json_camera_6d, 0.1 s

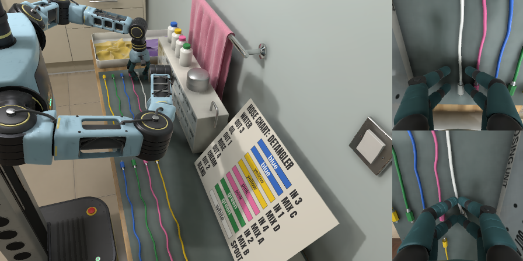R -137 -17 1091, -11 71 69, 94 -15 30, 0, tips 18 -7 132, 19 8 132, -19 5 129, -19 -6 129. L -250 -248 1333, -10 71 70, -94 16 -29, 25, tips 19 21 131, 19 -21 131, -19 -21 131, -19 21 131. Base. Camera 1590, 10 -71 -69
{"right": {"position": [-0.137, -0.017, 1.091], "rotation": [-0.313, -0.686, 0.657, 0.944, -0.148, 0.295], "gripper": 0.000, "thumb": [0.018, -0.007, 0.132], "index": [0.019, 0.008, 0.132], "middle": [-0.019, 0.005, 0.129], "ring": [-0.019, -0.006, 0.129]}, "left": {"position": [-0.250, -0.248, 1.333], "rotation": [0.315, 0.691, -0.650, -0.944, 0.156, -0.291], "gripper": 0.025, "thumb": [0.019, 0.021, 0.131], "index": [0.019, -0.021, 0.131], "middle": [-0.019, -0.021, 0.131], "ring": [-0.019, 0.021, 0.131]}, "base": [0.000, 0.000, 0.000]}

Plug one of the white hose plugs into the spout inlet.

{"right": {"position": [-0.135, -0.026, 1.082], "rotation": [-0.313, -0.686, 0.656, 0.944, -0.148, 0.295], "gripper": 0.000, "thumb": [0.018, 0.013, 0.121], "index": [0.019, -0.020, 0.115], "middle": [-0.019, -0.014, 0.118], "ring": [-0.019, 0.013, 0.118]}, "left": {"position": [-0.248, -0.261, 1.322], "rotation": [0.315, 0.691, -0.650, -0.944, 0.156, -0.291], "gripper": 0.025, "thumb": [0.019, 0.021, 0.131], "index": [0.019, -0.020, 0.131], "middle": [-0.019, -0.021, 0.131], "ring": [-0.019, 0.021, 0.131]}, "base": [0.000, 0.000, 0.000]}
